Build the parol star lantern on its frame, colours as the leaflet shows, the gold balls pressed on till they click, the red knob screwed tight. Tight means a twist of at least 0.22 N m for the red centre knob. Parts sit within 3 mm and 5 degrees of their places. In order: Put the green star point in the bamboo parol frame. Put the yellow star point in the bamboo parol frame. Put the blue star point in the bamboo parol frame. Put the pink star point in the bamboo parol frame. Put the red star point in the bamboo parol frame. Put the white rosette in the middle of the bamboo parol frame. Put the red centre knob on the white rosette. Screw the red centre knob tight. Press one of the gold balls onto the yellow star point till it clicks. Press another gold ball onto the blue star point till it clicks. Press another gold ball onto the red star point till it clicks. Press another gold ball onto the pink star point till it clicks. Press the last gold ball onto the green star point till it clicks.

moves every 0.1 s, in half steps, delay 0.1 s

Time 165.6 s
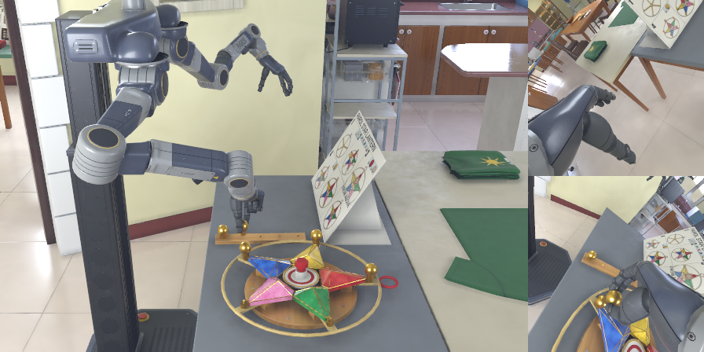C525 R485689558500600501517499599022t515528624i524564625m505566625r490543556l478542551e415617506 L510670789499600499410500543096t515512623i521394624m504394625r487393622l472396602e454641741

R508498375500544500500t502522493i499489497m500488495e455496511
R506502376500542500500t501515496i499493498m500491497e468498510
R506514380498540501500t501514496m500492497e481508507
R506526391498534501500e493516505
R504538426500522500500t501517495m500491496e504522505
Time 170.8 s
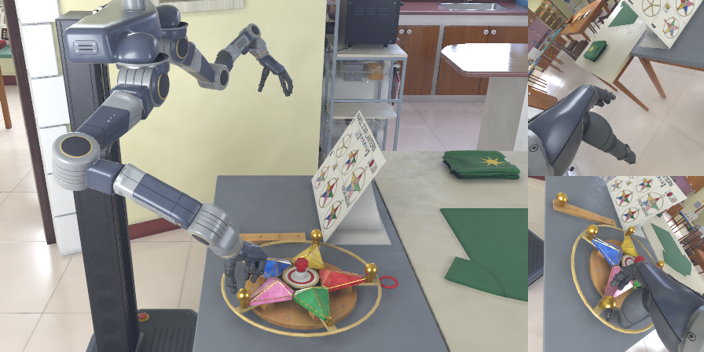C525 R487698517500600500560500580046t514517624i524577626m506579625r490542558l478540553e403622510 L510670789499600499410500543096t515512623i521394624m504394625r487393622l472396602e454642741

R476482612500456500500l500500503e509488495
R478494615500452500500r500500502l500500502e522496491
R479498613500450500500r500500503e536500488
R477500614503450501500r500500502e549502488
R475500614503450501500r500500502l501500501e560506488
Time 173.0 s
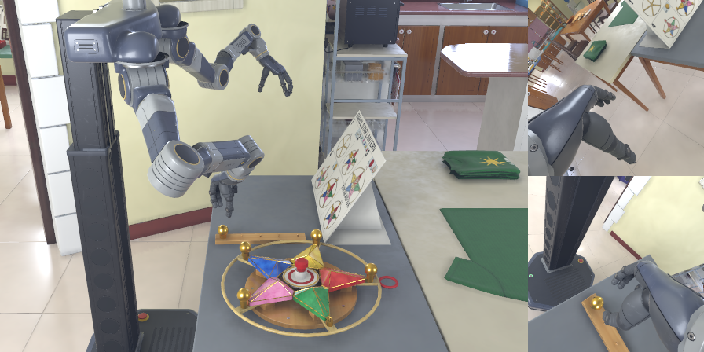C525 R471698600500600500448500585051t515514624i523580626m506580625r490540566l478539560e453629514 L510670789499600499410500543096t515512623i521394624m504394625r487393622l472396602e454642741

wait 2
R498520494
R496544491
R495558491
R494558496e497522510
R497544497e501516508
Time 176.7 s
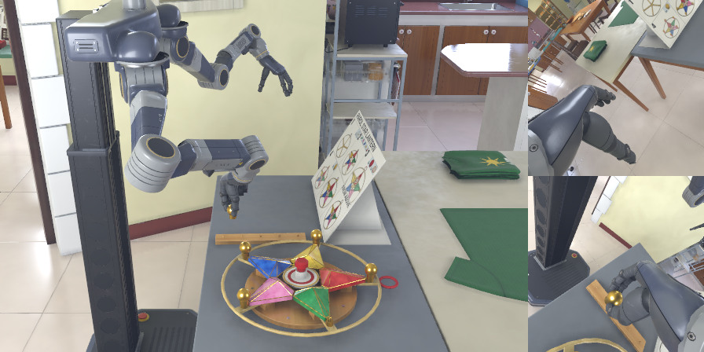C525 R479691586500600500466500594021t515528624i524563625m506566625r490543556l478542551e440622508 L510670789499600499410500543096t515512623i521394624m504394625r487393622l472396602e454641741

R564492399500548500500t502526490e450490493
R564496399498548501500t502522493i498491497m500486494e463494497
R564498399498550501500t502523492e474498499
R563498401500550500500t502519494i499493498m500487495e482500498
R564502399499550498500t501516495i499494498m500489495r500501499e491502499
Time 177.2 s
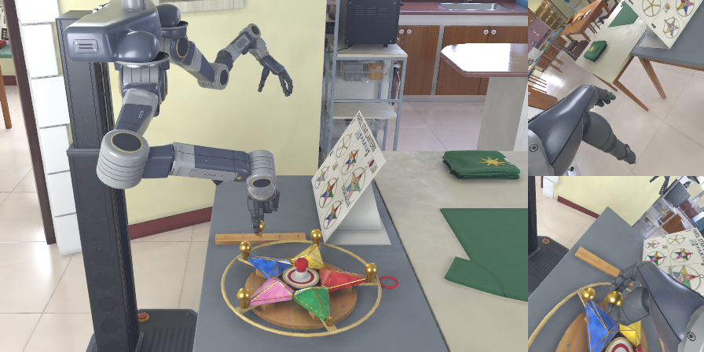C525 R497688558499600500511500599021t515528624i524562625m506566625r490543556l478542551e428620506 L510670789499600499410500543096t515512623i521394624m504394625r487393622l472396602e454641741

R564502399499550498500t501513496i499495498m500490496e500502500
R561502402500550500500t501514496e507500502
R563502401498550501500t501517495i498494498m500489496e515500501
R565502400497550499500t502525492i498490497m499485494e524502502
R566500402497550499500t503529489i498488496m499483493e530500501
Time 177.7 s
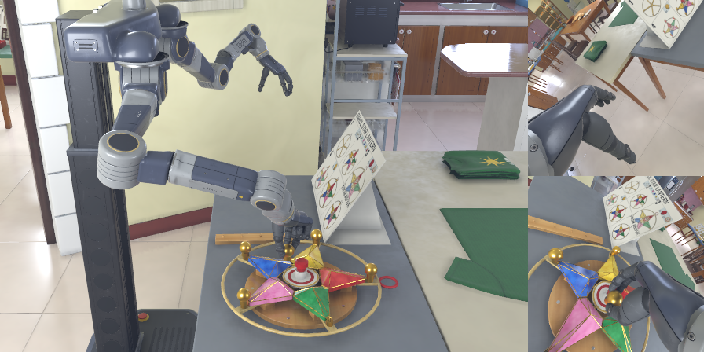C525 R514689531499600501556500583022t515528624i524563625m506566625r490543555l478542551e428620506 L510670789499600499410500543096t515512623i521394624m504394625r487393622l472396602e454641741

R564502403499548498500t503529489e537498503
R563510408499546498500
R561522413497544499500t502527490
R547536433498532501500t502525491i498490497m501484493
R526544462498516501500t501523492i498491497m501485494
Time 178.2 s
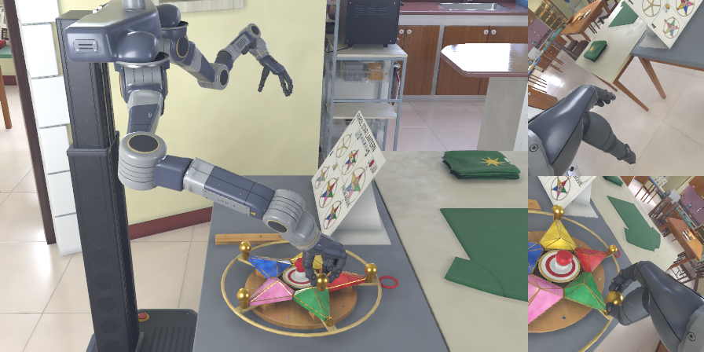C525 R532691505500600501586500550020t515529624i524562625m505566625r490543555l478542551e439622507 L510670789499600499410500543096t515512623i521394624m504394625r487393622l472396602e454641741

R511542485497506499500t501521493i498492498m500487495
R502528495t501519494i498493498m499488495
R498514501t501518495
R496508500t501517495i498493498
Rt501517495i499494498
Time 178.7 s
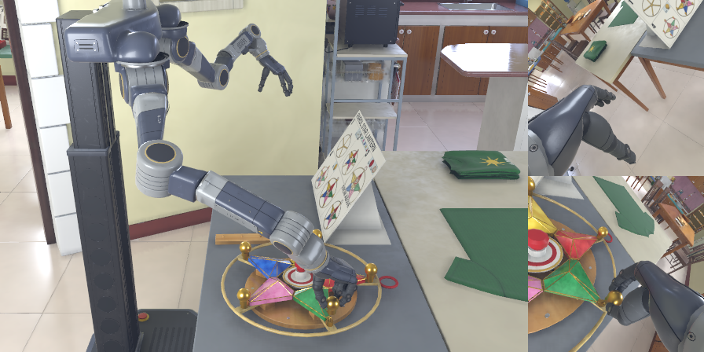C525 R536700499500600500590500543021t515528624i524563625m505566625r490543555l478542551e445627510 L510670789499600499410500543096t515512623i521394624m504394625r487393622l472396602e454641741

hold
Rt501519494i499493498m501487495
Rt501521493i498492498
Rt501522492i498491497m500486494
hold
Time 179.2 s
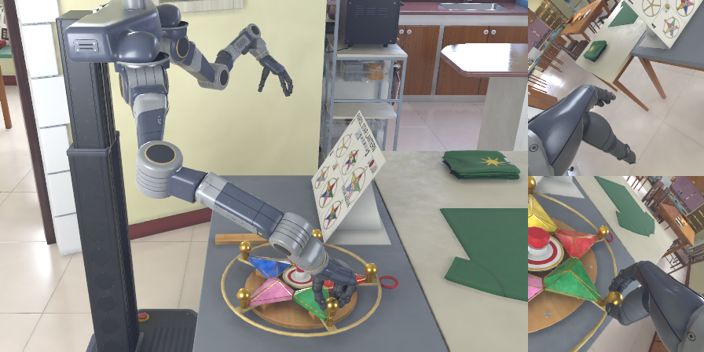C525 R536701499500600500590500544021t515528624i524562625m507566625r490543555l478542551e445627510 L510670789499600499410500543096t515512623i521394624m504394625r487393622l472396602e454641741

Rt501521493i498492497
R496498501t501518495i499494498m500488495
Rt501515496i499496499m500489496
hold
Rt501515496m500490496
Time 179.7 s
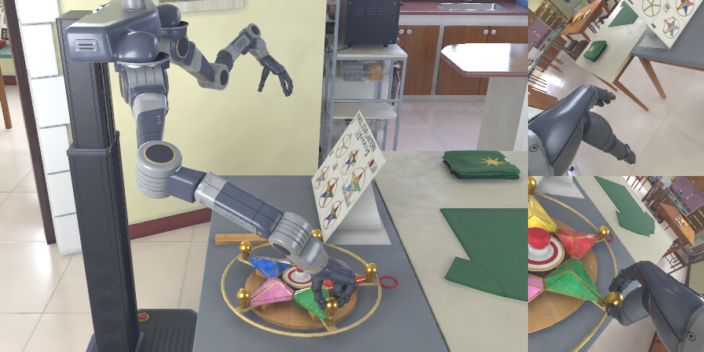C525 R535701499500600500590500543022t515528624i524562625m506566625r490543555l478542551e444627510 L510670789499600499410500543096t515512623i521394624m504394625r487393622l472396602e454641741

hold
hold
R498502501e504496499
R496504501499500498500e502498499
R496510501e501504502
R497514499
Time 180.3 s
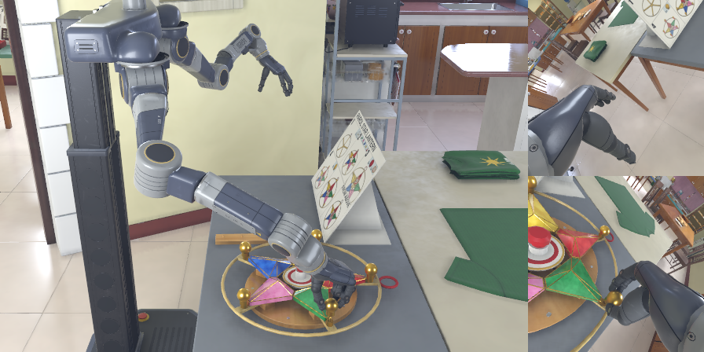C525 R535702499500600500590500544022t515528624i524563625m506566625r490543555l478542551e444627510 L510670789499600499410500543096t515512623i521394624m504394625r487393622l472396602e454641741

R497516499
R499510498
R498506501t501515496i499492498m499489496
hold
hold
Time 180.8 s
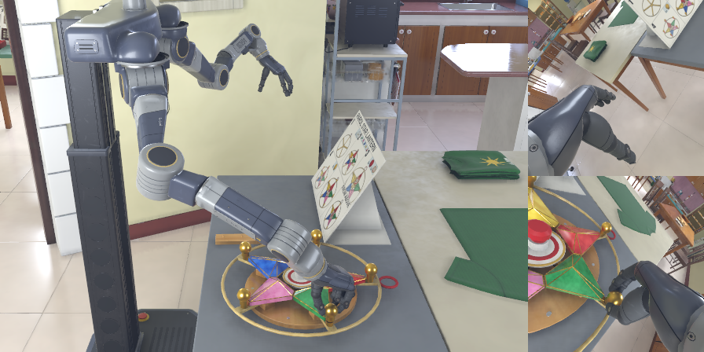C525 R535705499500600500590500544020t515529624i524561625m506565625r490544555l478542551e445629511 L510670789499600499410500543096t515512623i521394624m504394625r487393622l472396602e454642741

hold
Rt500513497i499496499m500490497
R497500499t499511497i499497499m501492497
R497504499t499509497i499498499m501492497
R497508499t499508498m500493498
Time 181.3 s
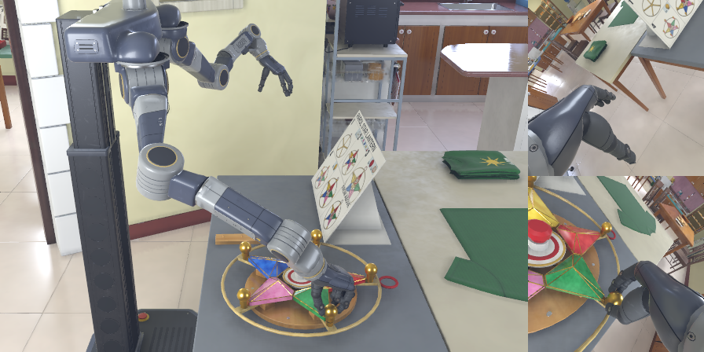C525 R535705499501600500590500544020t515528624i524560625m506565625r490544555l478542551e445629511 L510670789499600499410500543096t515512623i521394624m504394625r487393622l472396602e454642741

R497508499t499507498i500499499m500493498r500500501
R496506500t500510498i500498500m500492498
Rt500513497i499496499m500490497
Rt501517495i499494498m500488495
R497500499t501516496m500488496
R497496499t500515496m500489496
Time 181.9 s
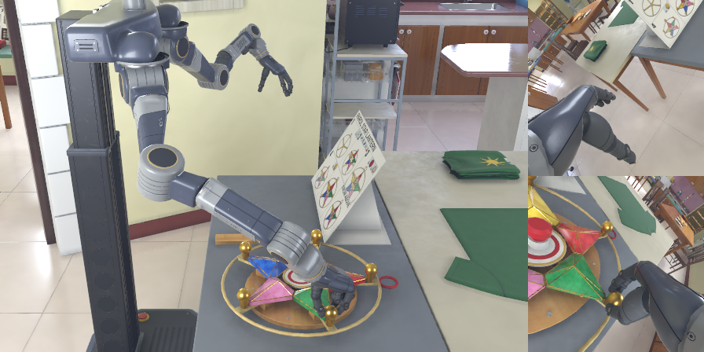C525 R535706499501600500590499543021t515528624i524560625m507566626r490544556l478542551e445630511 L510670789499600499410500543096t515512623i521394624m504394625r487393622l472396602e454642741

R497492499i499495499
R497490499t500514496
hold
Rt500513497i498496499m499490497
Rt500512497
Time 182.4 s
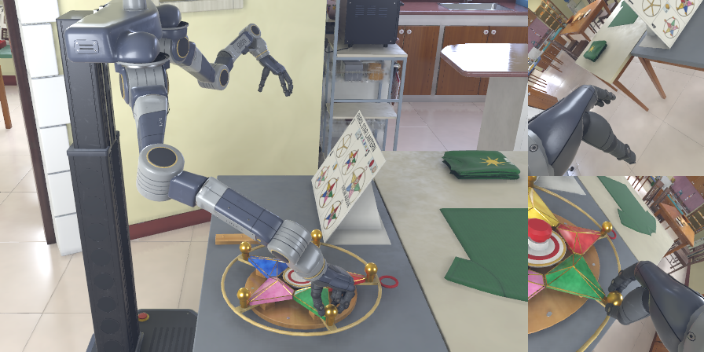C525 R535705499500600500590500544021t516528624i524561625m507566626r490544556l478542551e445629511 L510670789499600499410500543096t515512623i521394624m504394625r487393622l472396602e454642741

Rt500511498i499496499m499491497
Rt499509498i499497499
R497502497t499508498m500492497
R497506497t499506498i500498499m500494498
Rt500502500i500499500m500498500
R499500496t500499500i500501500m500501500
Rt500498500i500502500m500502500
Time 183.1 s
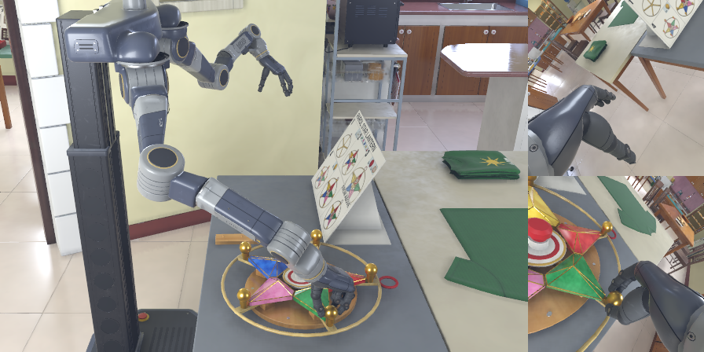C525 R535706499501600500590500544023t515527625i524562626m506567627r490544556l478542551e445630511 L510670789499600499410500543096t515512623i521394624m504394625r487393622l472396602e454642741

R497496499t500497500i500503500m500503500
R496478500t500496500i500504500m500504500
R493456503i499507500m500503499r500498502l500499502
R477432519t500490500i499514500m500509499r500499503l500499503e461456476
R460416536t500483500i500519500m500516499r500498506l501498506e437442470
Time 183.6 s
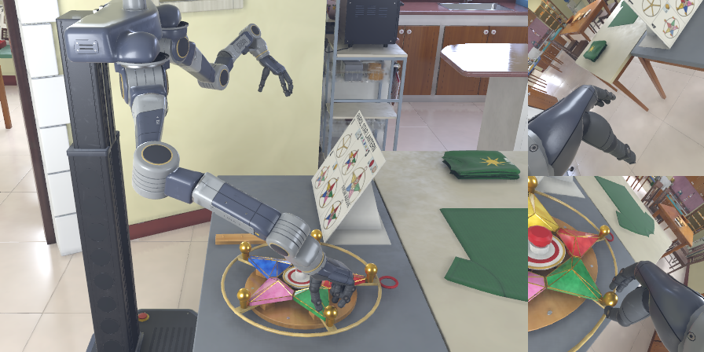C525 R534699499501600499590500543034t515522625i524570626m506572626r490542557l478541552e443627510 L510670789499600499410500543096t515512623i521394624m504394625r487393622l472396602e454642741

R443412547t500477500i500523500m500522500r500499505e424440475
R437416554t500478500i500519500m500521500r500500504l500500503e423442482
R439420553i500513499r500500502l500500502e432442490
R443428547i500507499r500500502l500500502e443448496
R460444535e461460500
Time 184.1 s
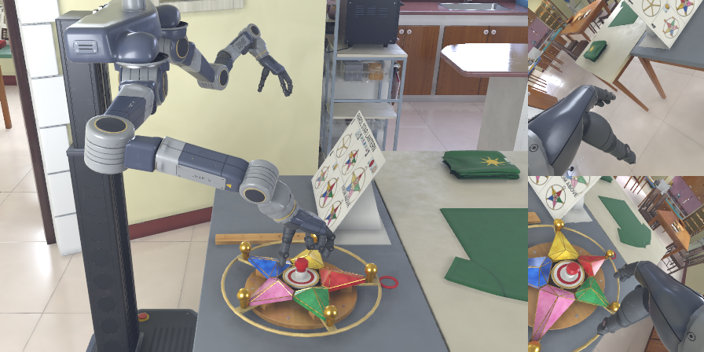C525 R519677512501600499590500543091t515493625i524599626m506600626r490541564l478540558e423611504 L510670789499600499409500543096t515512623i521394624m504394625r487393622l472396602e454642741

R474466523r500499501e475476501
R487484511r500499501
hold
hold
hold
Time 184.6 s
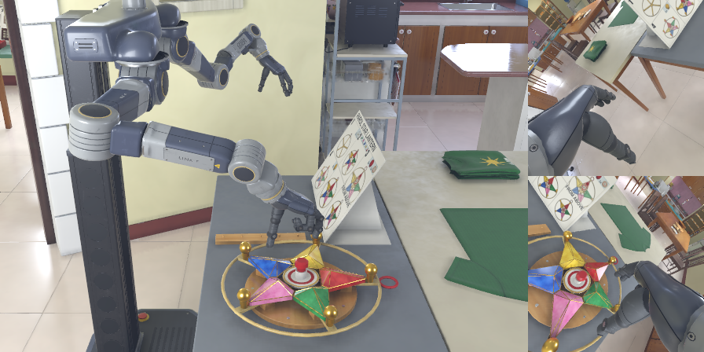C525 R515670517500600499590500543093t515493625i524601625m506601626r490540565l478540559e416605504 L510670789499600499410500543096t515512623i521394624m504394625r487393622l472396602e454641741

hold
hold
hold
hold
hold
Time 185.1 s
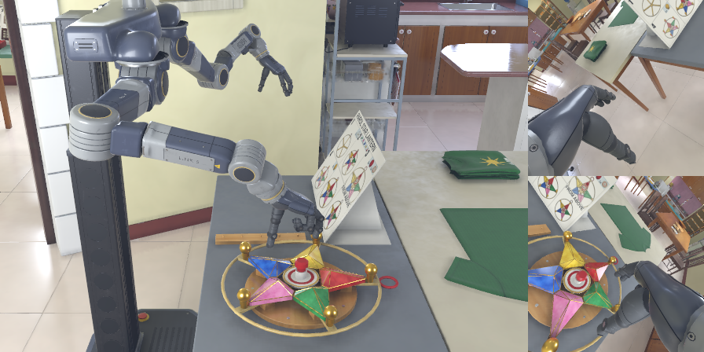C525 R515670517500600500590500544093t515493625i524601625m506601626r490540566l478540559e416605504 L510670789499600499410500543096t515512623i521394624m504394625r487393622l472396602e454641741

hold
hold
hold
hold
hold
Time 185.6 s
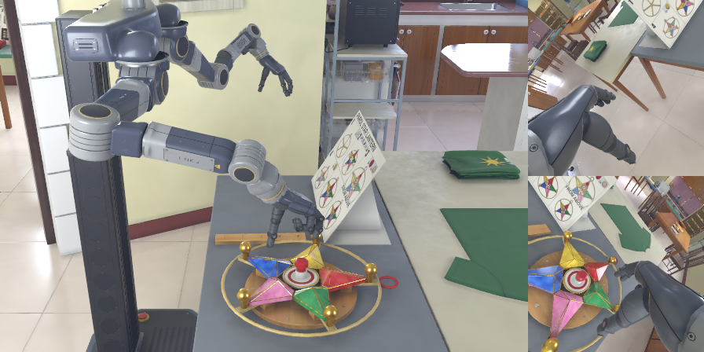C525 R515670517500600500590500544093t515493625i524601625m506601626r490540566l478540559e416605504 L510670789499600499410500543096t515512623i521394624m504394625r487393622l472396602e454641741

done
